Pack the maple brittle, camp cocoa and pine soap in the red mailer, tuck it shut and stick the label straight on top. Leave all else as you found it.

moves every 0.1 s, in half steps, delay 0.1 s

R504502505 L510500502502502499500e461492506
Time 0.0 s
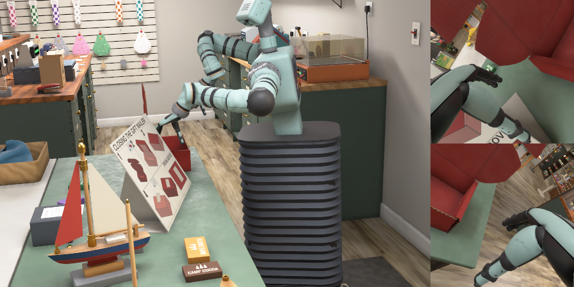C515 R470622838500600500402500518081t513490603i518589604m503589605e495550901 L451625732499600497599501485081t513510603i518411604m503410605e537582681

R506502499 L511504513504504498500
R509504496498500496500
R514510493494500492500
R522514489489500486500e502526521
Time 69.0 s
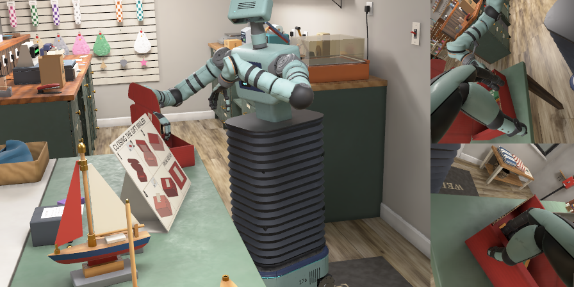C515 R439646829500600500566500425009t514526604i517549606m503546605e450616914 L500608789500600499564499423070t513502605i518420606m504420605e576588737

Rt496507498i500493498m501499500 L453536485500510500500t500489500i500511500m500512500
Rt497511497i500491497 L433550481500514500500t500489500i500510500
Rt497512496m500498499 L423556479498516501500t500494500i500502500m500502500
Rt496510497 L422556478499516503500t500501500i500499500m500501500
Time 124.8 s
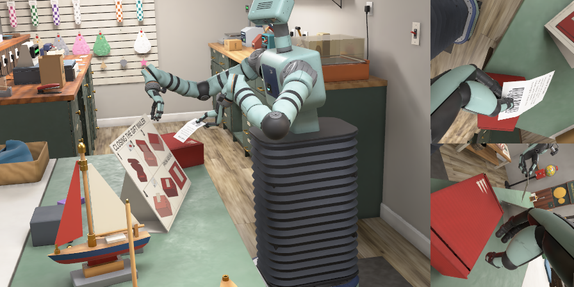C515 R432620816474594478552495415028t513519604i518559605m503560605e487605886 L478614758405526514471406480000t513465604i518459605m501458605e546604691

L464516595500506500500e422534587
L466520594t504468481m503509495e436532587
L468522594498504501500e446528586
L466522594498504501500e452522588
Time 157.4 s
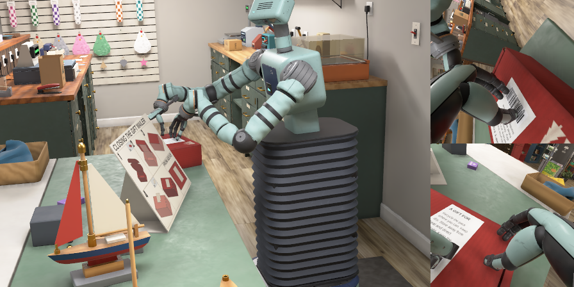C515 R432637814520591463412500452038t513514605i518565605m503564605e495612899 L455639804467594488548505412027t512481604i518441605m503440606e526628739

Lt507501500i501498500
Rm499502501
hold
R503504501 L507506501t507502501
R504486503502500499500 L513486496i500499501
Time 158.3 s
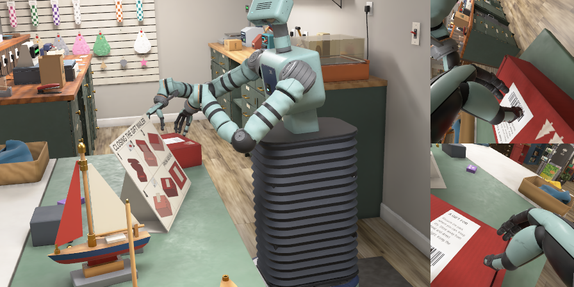C515 R432630817518591463412498452039t513514605i518565605m502566606e495608902 L460632800468594488548505412030t519482605i518440606m503440606e526626734

R532440558496500515500 L557452434
R528450553495500513500 L551452440
R522460545497500512500e511498514 L543456450
R514476529 L526472472
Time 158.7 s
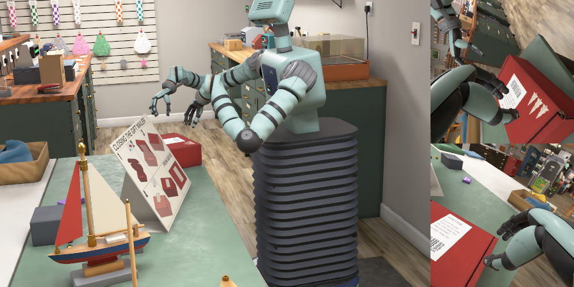C515 R438617829507591460413486452038t513514605i518565605m503565605e502603916 L471621787467594488548506412028t513481605i518440606m503440606e529622720

L513490489
hold
hold
hold
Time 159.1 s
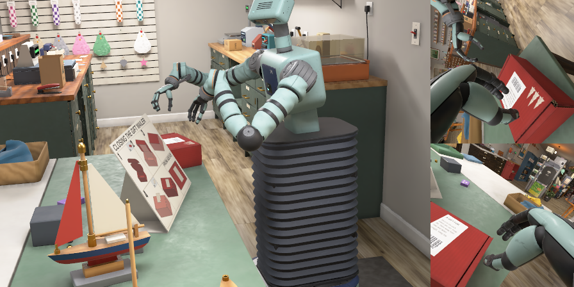C515 R439614833505591460414483452038t513514605i518565605m503565605e504602919 L474617783468594488548505412028t513481605i518440606m503440606e529619716

hold
R504498500
R505498502
L504498500
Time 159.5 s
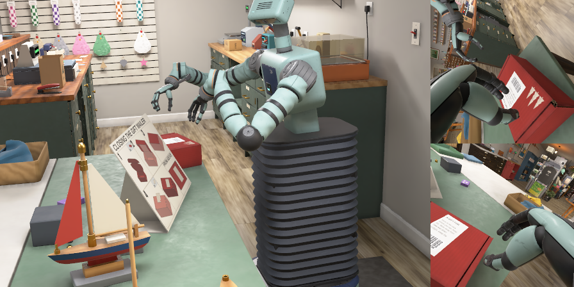C515 R439614833505592460414483452038t513514605i518565605m503565605e504602919 L474617783468594488548505412028t513481605i518440605m503440606e529619716

R504500500
hold
hold
hold
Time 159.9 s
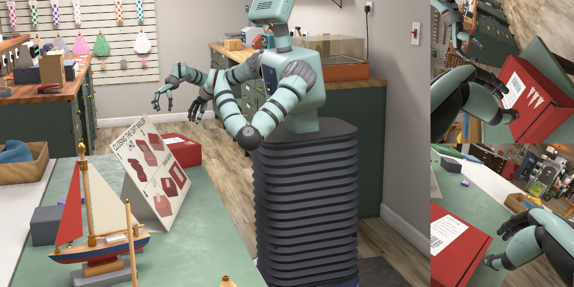C515 R440614833505592460414483452038t513514605i518565605m503565605e504602919 L474617783468594488548505412028t513481605i518440605m503440606e529619716

hold
hold
hold
hold
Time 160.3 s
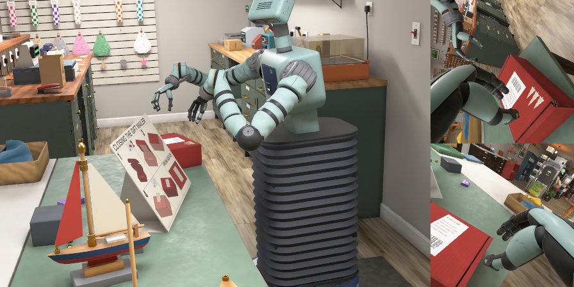C515 R440614833505592460414483452038t513514605i518565605m503565605e504602919 L474617783468594488548505412028t513481605i518440606m503440606e529619716

done
